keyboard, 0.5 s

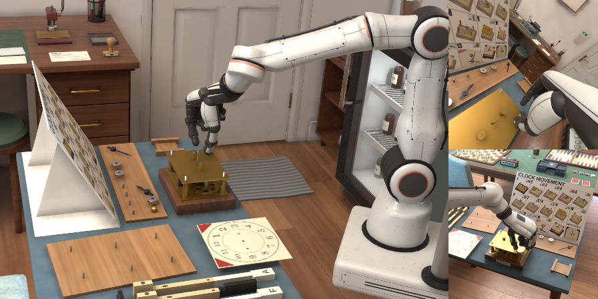R -5 806 1637, 0 100 1, -59 -1 81, 17, tips 21 39 177, 21 93 178, 9 62 105, -14 57 93, -31 55 85. Base. Camera 913, 3 45 89, 100 -7 0

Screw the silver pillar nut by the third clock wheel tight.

> d23 w7 k1 l1 x2
